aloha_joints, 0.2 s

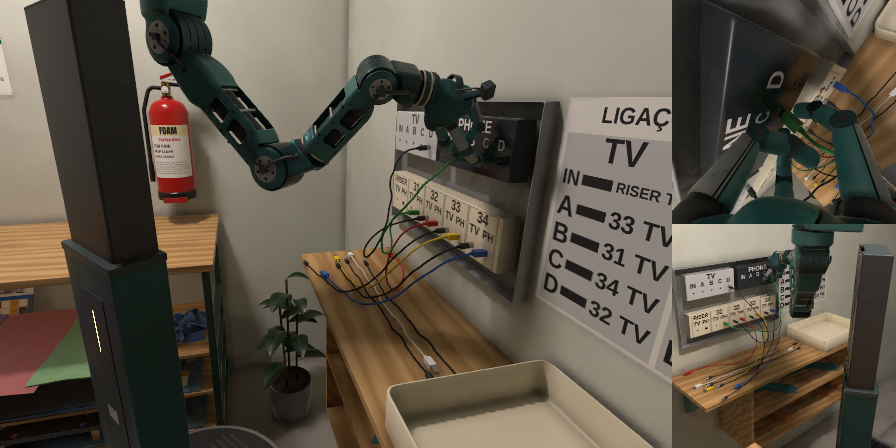R joints 78 38 97 41 -63 158, 335 -565 399, 54 -38 -75, -51 56 -65, 35, tips 0 29 106, 19 11 152, -22 13 153. Torso joints 825. Base. Camera -421 -826 493, 75 60 -30, 63 -78 1
[1.356, 0.669, 1.696, 0.714, -1.107, 2.765, 0.23, 0.000, 0.029, 0.106, 0.019, 0.011, 0.152, -0.022, 0.013, 0.153, 0.825, 0.000, 0.000, 0.000]

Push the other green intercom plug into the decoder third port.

[1.356, 0.669, 1.696, 0.714, -1.107, 2.765, 0.22, 0.000, 0.029, 0.107, 0.018, 0.010, 0.152, -0.020, 0.012, 0.153, 0.825, 0.000, 0.000, 0.000]
